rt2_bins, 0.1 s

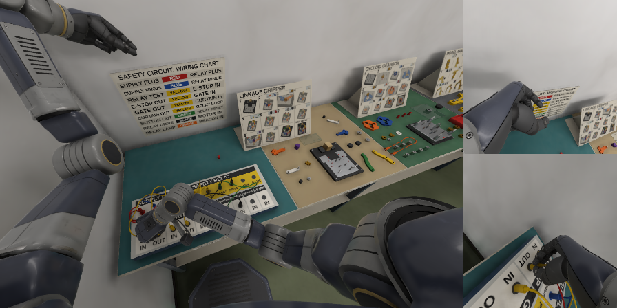R 304 216 74, 21 13 -97, -40 92 4, 1, tips 15 39 123, 23 51 124, 5 59 125, -10 43 56, -22 42 51. L 680 163 522, 10 -70 -71, -99 -14 0, 12, tips 15 -28 125, 15 -66 126, 7 -43 74, -10 -40 66, -21 -39 59. Base. Head -11 52. Camera 107 -14 709, 61 -12 -78, -19 -98 0

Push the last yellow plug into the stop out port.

0 129 128 131 128 128 128 255 128 125 129 128 130 128 128 130 129 128 128 128 128 128 128 128 128 128 128 128 128 224 128 128 128 128 128 128 128 128 128 128 128 128 128 128 128 128 128 128 128 128
